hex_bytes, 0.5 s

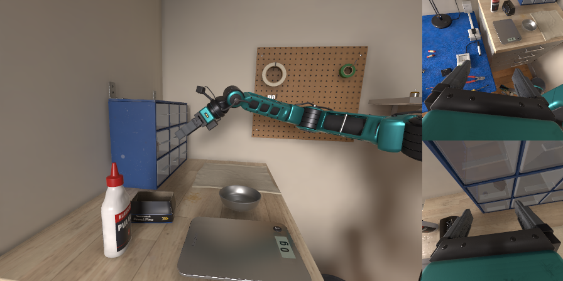R -91 91 682, -79 61 11, 14 0 99, 94. L 384 -5 59, -65 67 36, 51 4 86, 94. Camera 282, 0 17 99, 100 -3 0

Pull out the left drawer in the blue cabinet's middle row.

7DD8119FC800800800000800800800800800800000
